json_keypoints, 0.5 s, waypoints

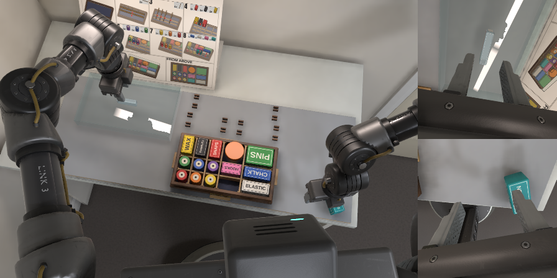R 303 -248 84, 0 0 -100, 8 -100 0, 66. L 644 276 127, 0 0 -100, 97 -25 0, 36. Base. Camera 103 57 1113, 35 -2 -93, -8 -100 -1
{"right": {"points": [303.0, -249.0, 203.8, 300.0, -205.7, 84.0, 307.0, -291.3, 83.7]}, "left": {"points": [644.0, 276.0, 247.5, 671.3, 268.7, 127.5, 616.8, 282.7, 127.4]}, "base": [0.0, 0.0, 0.000]}

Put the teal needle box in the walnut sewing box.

{"right": {"points": [290.0, -297.5, 199.2, 284.3, -259.0, 79.2, 296.2, -336.0, 79.2]}, "left": {"points": [644.1, 276.0, 247.3, 671.5, 268.6, 127.3, 617.0, 282.6, 127.3]}, "base": [-0.1, 0.0, 0.000]}
